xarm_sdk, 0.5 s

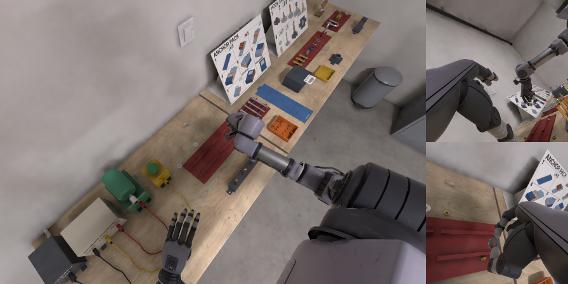R 402 -452 916, -1 -1 -100, 83 -56 0, 9, tips 15 28 109, 22 59 110, 5 45 64, -12 42 58, -27 39 53. L 275 -42 994, 31 -85 -42, -15 40 -91, 96, tips 15 12 123, 26 -105 124, 5 -106 125, -16 -106 122, -40 -102 103. Base. Head -52 63. Camera 199 -50 1669, 28 -36 -89, -78 -62 0
right.set_servo_cartesian([402.2, -451.6, 915.9, -179.8, 1.0, 55.6])
right.set_gripper_position(83)
right.move_thumb(14.9, 27.8, 109.4)
right.move_index(22.0, 59.4, 110.1)
right.move_middle(5.0, 44.9, 64.2)
right.move_ring(-11.7, 42.1, 57.8)
right.move_little(-27.4, 38.8, 52.9)
left.set_servo_cartesian([274.9, -41.8, 994.1, -115.1, -0.1, -159.9])
left.set_gripper_position(850)
left.move_thumb(15.0, 12.0, 123.1)
left.move_index(25.9, -105.4, 124.4)
left.move_middle(5.0, -106.2, 125.3)
left.move_ring(-16.1, -106.3, 121.7)
left.move_little(-39.7, -102.0, 103.2)
base.move(0.0, 0.0, 0.0)
head.move(-51.6, 63.0)

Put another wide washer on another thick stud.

right.set_servo_cartesian([314.7, -461.4, 931.2, -179.5, 1.5, 54.6])
right.set_gripper_position(0)
right.move_thumb(16.3, 34.5, 106.9)
right.move_index(22.0, 53.7, 107.0)
right.move_middle(5.0, 44.9, 64.1)
right.move_ring(-11.4, 41.3, 58.5)
right.move_little(-27.2, 38.8, 52.8)
left.set_servo_cartesian([275.2, -41.7, 994.1, -115.2, 0.0, -159.8])
left.move_thumb(15.0, 11.9, 123.1)
base.move(0.0, 0.1, 0.0)
